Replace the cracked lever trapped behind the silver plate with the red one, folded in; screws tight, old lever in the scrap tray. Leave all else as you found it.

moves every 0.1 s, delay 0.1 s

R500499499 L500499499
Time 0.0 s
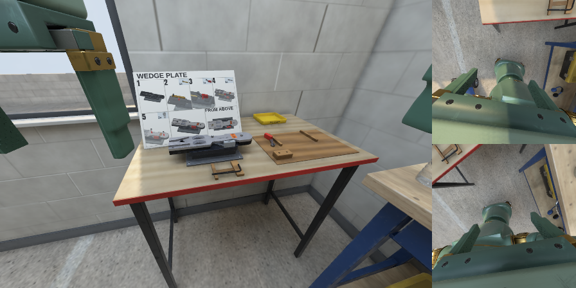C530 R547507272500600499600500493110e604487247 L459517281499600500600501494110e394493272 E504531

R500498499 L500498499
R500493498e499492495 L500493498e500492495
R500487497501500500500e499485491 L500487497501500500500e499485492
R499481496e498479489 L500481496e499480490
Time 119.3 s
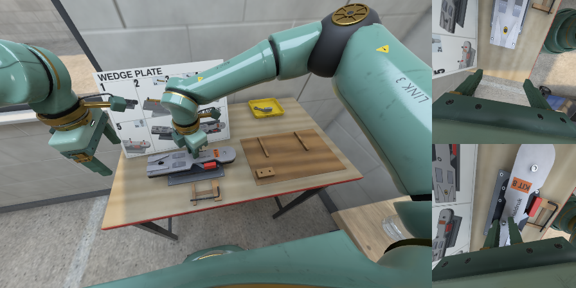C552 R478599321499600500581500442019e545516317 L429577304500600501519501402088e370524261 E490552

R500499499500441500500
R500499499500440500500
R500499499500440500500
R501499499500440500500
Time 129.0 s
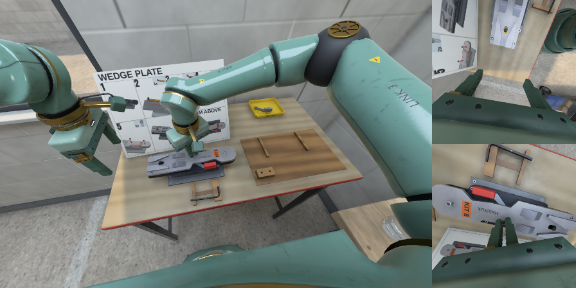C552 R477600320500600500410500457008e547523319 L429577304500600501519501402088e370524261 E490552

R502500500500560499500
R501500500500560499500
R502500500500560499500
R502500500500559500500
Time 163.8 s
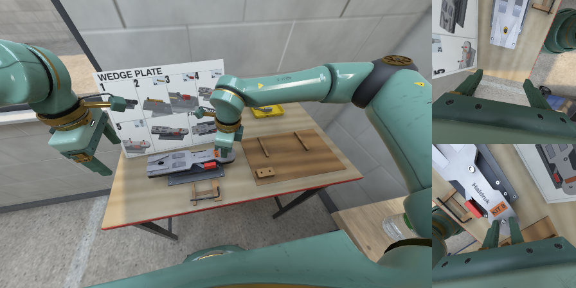C552 R503598322500600500519500598022e576532317 L429577304500600501519501402088e370524261 E490552

R504482498500465500500 L512503495500500500460
R505483497500455499500 L524508492500500500460
R506484496500449499500 L532513489500501500460
R506484496499447500500 L536514488500501500474
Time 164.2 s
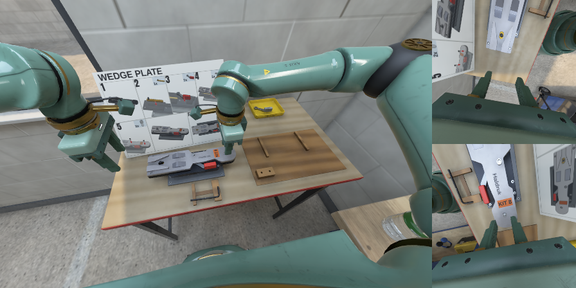C552 R505590321501600500463500593030e577524316 L436580301500600501519501402048e374525267 E490552

R506484496499447500500 L537514488
R507485496500447500500 L537514488500501500500
R506486497500447500500 L537514488
R506485497500447500500 L538513487
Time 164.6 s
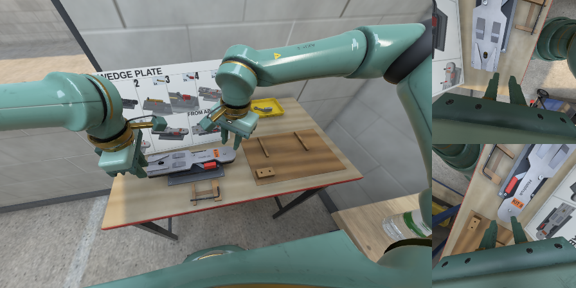C552 R508584319501600500408500539030e580517314 L452586296499600501518501402022e384526279 E490552

R506485496500447500500 L538513487500501499500
R506485496500448500500 L537514487
R506484496500448500500 L537515488500501500500
R506484497500447500500e506483492 L537515489500501500500
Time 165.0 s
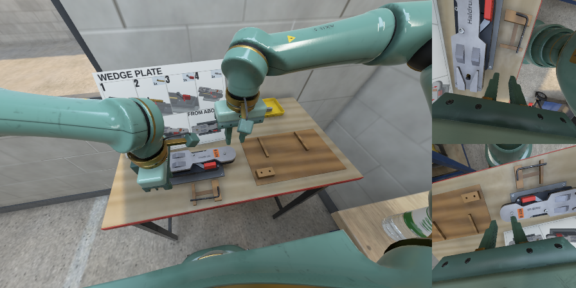C552 R511577317500600501408500461030e583510312 L468593291499600501517501401022e399528290 E490552

R506485497500447500500 L535518491
R506485496499447500500 L530523496500501499500e530523513
R505486496499453500500 L524524500
R503489498500464500500 L517521501500501499500
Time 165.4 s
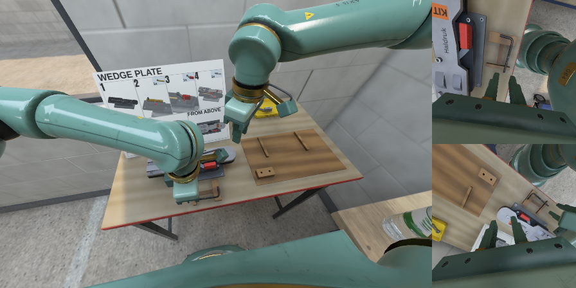C552 R514571316500600500462500407030e585504308 L482601288499600501515501401022e413536296 E490552

R502494499500477500500 L511514501
R501498498500490500500
L501501500
hold
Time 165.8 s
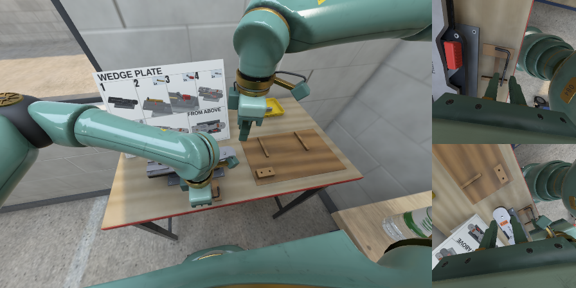C552 R515569315499600500490500400030e586503308 L486606288499600501514501401022e416539296 E490552

hold
hold
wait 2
L500505499500500500503
L499511498
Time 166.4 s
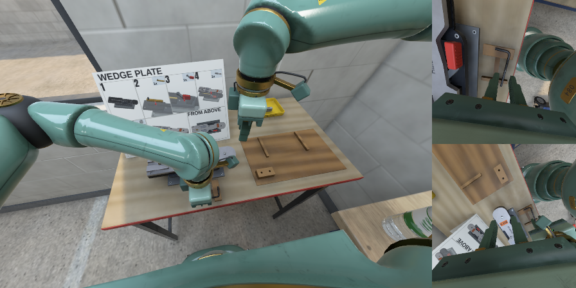C552 R515569315499600500490500401030e586503308 L486607288500600501514501401025e415540296 E490552

L499515498500500500495
L499517498
L499515499
L500510499
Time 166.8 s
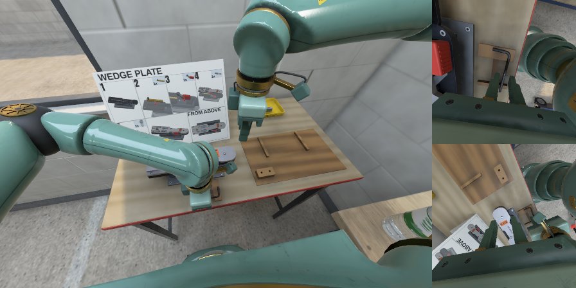C552 R515569315499600500490500401030e586503308 L486614288500600501514501401020e415545296 E490552

hold
L500501499
hold
L500500500500500500480
hold
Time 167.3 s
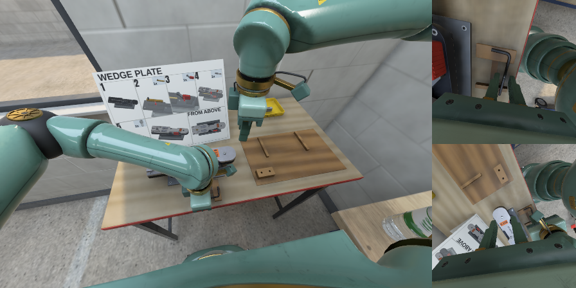C552 R515569315499600500490500401030e586503308 L486615288500600501514501401020e415546296 E490552

hold
hold
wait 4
R497499500501491503500 L499494499
R495498499501481508500 L499488500
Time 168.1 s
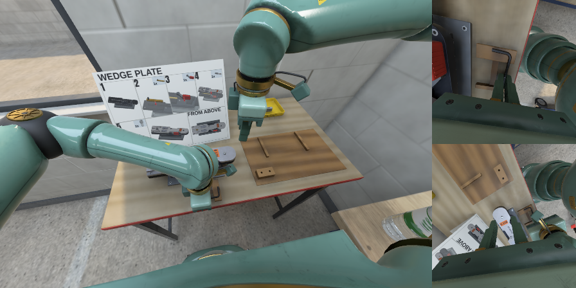C552 R515569315499600500491500400030e586504308 L486615288500600501514501401005e415545296 E490552

R492497498501471512500 L500481502501500498500
R491497498502464516500 L502476505501499495500
R489495498504461518500 L502473511502499489500
R490495497507460518500 L502471517503499483500e466505486
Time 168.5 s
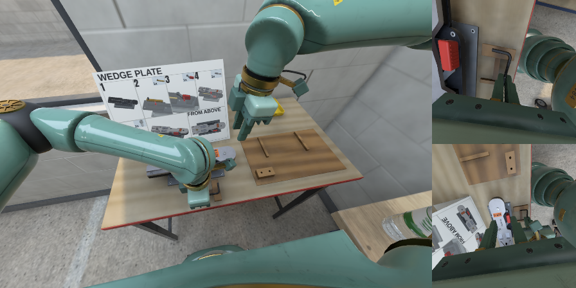C552 R511568315479598498536506407030e594510306 L486606289505600502515501401005e410540295 E490552

R489495497509461518500 L502471519503499479500e461515480
R489495497511462519500 L503472520504499478500e463516478
R490495497514463520500 L503471521504498478500
R491495497516464520500 L503470521504498477500
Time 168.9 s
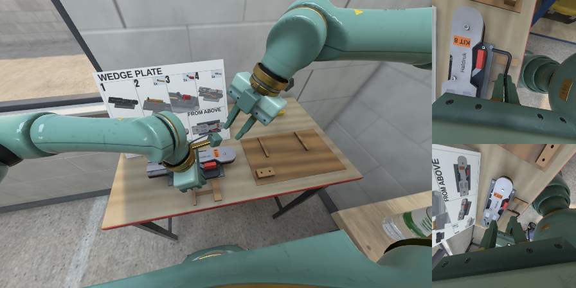C552 R506566315455589493576534445030e602518303 L488594298535593507517501401005e395546286 E490552

R491494497519465520500 L503469521504499477500
R491494497520468520500 L502470521504499478500
R493495498517474517500 L501476518503499482500
R495496499512481513500 L501483512502499487500
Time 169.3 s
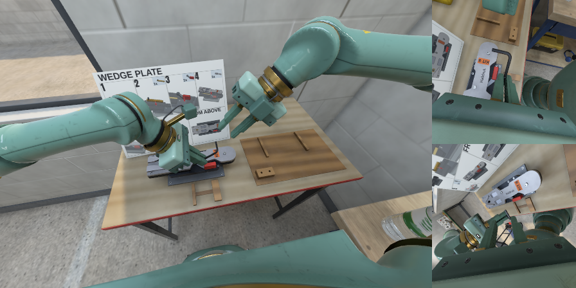C552 R502563314435576489576565498030e608527300 L489581307562577513519501402005e386552278 E490552

R497497499506490507500 L501490506501499493500
R499499499502497502500
L500499499500500499500
L500500499
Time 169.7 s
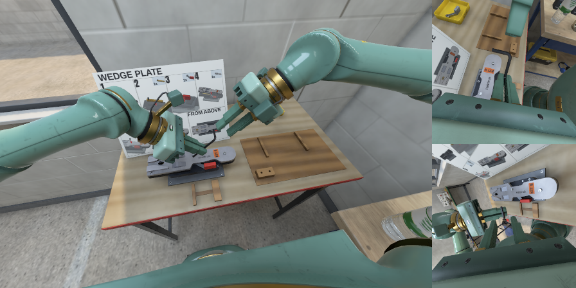C552 R501563314431571486569571514030e608528300 L489578309569571514520500402005e384553276 E490552

hold
hold
R495504499500500500494e496496503
R490510498e494500506
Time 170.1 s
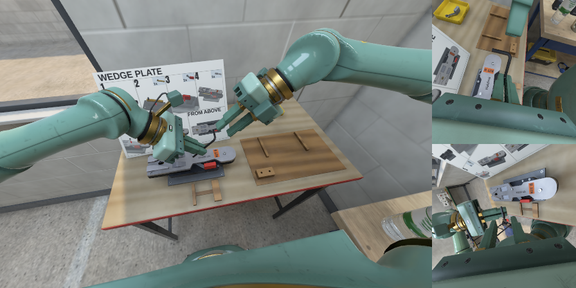C552 R500563314431571486569571513026e607528300 L489578309569571514520500402005e384553276 E490552

R485515497e488504510
R483517496
R485515496
R489511497
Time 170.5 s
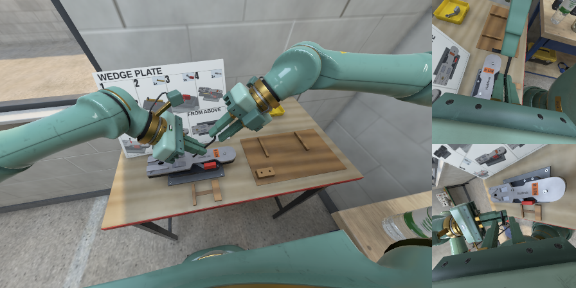C552 R494569313431571486570571514024e602529305 L489577309569571514520500402005e384553276 E490552

R494507498
R497503499
R499501499
hold
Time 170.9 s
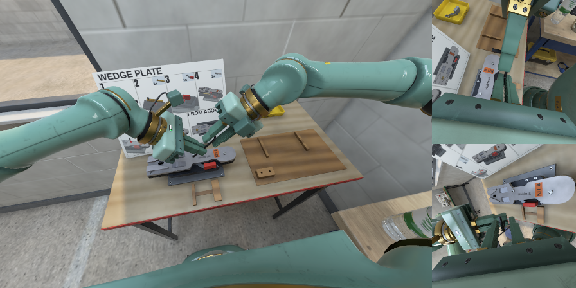C552 R491572312431571486570571513024e601530306 L489577309569571514520500402005e384553276 E490552

hold
R500499499500500500476
hold
hold
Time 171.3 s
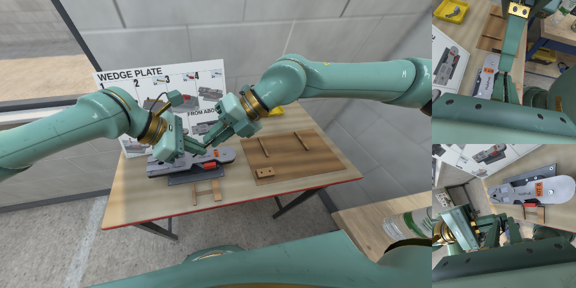C552 R491572312431571486569571513005e601530306 L489578309569571514520500402005e384553276 E490552

hold
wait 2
L500499499500500500522
hold
hold
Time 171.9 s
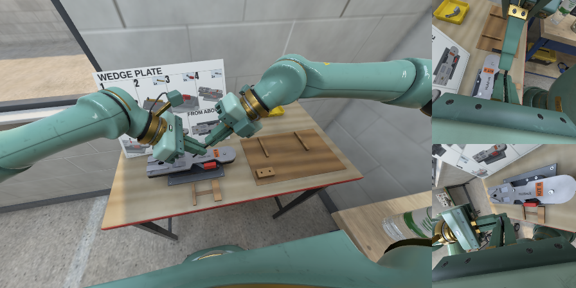C552 R491572312431571486569571513004e601530306 L489577309569571514520500402022e384553276 E490552

L500500500
L496497499
L489490498
R501500501501499498500 L476487495
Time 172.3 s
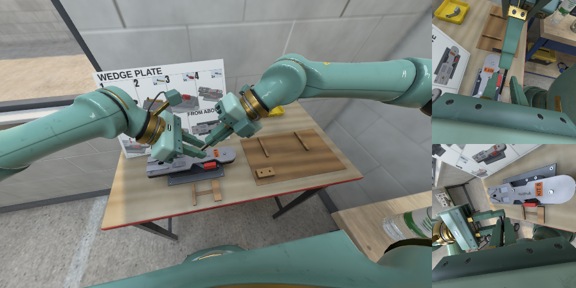C552 R491572312431571486570571513004e601530306 L487576309569571514520500402027e383552275 E490552

R503501503502498494500 L462490492
R506503506505496488500 L449495489
R510505510509493480500 L441501487
R513505513511490474500 L441505487
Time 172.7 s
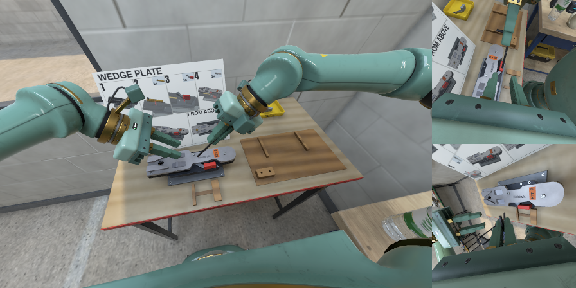C552 R494573315445582488579556523004e596524308 L466573305569571515520500402027e369548258 E490552

R516505514511489472500 L447506488
R517504514510489471500 L461504491
R516503514509489471500 L480502495
R513503512507491476500 L493501499
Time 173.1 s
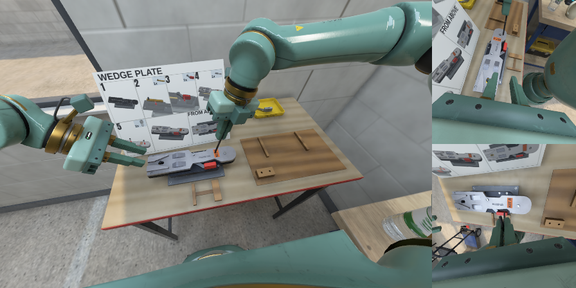C552 R501575321485599495589516543004e580510312 L450575301569571514520500402027e362546242 E490552

R508506508505494484500
R505507504503496492500 L500500500
R502506502501498497500 L501500500
hold
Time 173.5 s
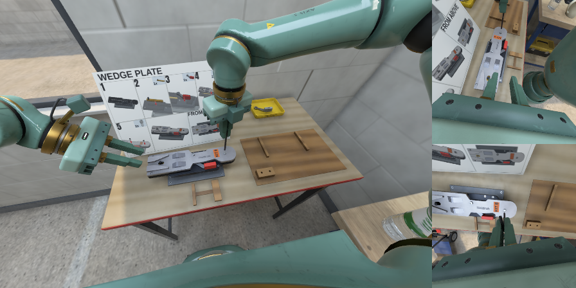C552 R503578324500600499587500549004e573506313 L449575302569571514520500402027e362546242 E490552

R500502500 L500501500
hold
hold
R501499499
hold
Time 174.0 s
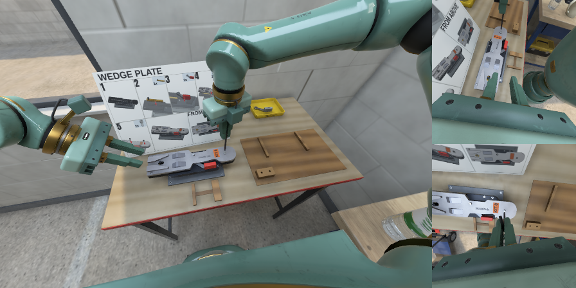C552 R503579324500600499587500549004e573506313 L449575302569571514520500402027e362546242 E490552

hold
R500499499
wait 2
R500503500
R499506500
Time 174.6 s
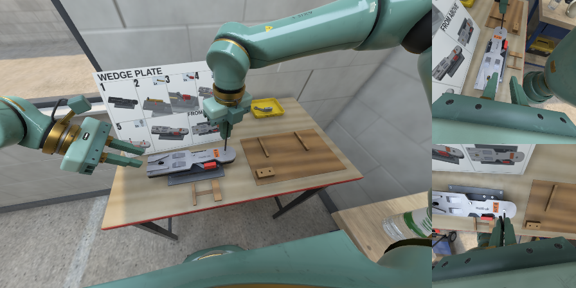C552 R504579324500600499587500549004e573507313 L449575302569571514520500402027e362546242 E490552

R499507500
R500506500500501500500e499499500
R500504500500505500500e499499500
R500503500500510500500
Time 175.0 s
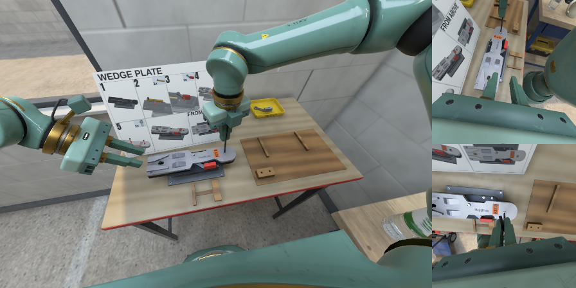C552 R503582324500600499589500546004e572507314 L449575302569571514520500402027e362546242 E490552

R501503500501516500500
R501502500501521500500
R502503500500527500500
R502504500500532500500
